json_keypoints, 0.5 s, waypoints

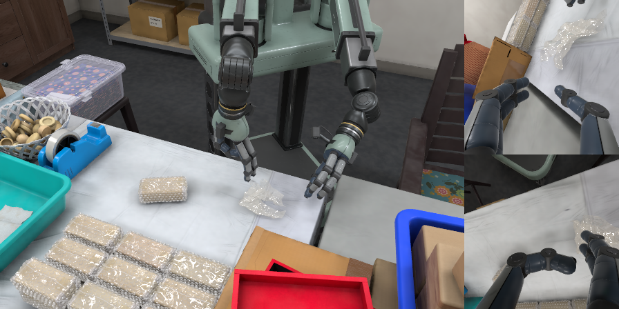R 439 -378 79, -9 -6 -99, 85 52 -11, 26, tips 0 26 100, 12 69 146, -12 70 146. L 595 -225 62, 42 -78 -47, -63 12 -77, 40, tips 0 30 146, 12 -27 147, -12 -28 147. Camera 1093 -623 692, -71 28 -65, 37 93 -1
{"right": {"points": [449.7, -370.9, 198.2, 419.5, -390.0, 81.4, 458.6, -365.9, 76.4], "thumb": [0.0, 26.2, 100.0], "index": [11.5, 69.5, 146.5], "middle": [-11.5, 69.5, 146.4]}, "left": {"points": [544.8, -132.1, 118.0, 576.3, -221.6, 38.6, 614.1, -228.9, 84.6], "thumb": [0.0, 29.6, 146.0], "index": [11.5, -27.4, 146.7], "middle": [-11.5, -27.7, 146.6]}}

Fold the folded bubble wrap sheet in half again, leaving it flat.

{"right": {"points": [477.8, -394.7, 167.6, 448.3, -414.8, 50.8, 486.0, -389.0, 45.8], "index": [11.5, 69.1, 146.6], "middle": [-11.5, 69.2, 146.5]}, "left": {"points": [544.7, -132.3, 117.8, 576.0, -221.7, 38.3, 614.1, -229.1, 84.6], "thumb": [0.0, 29.3, 145.9], "index": [11.5, -27.9, 146.5], "middle": [-11.5, -28.7, 146.4]}}
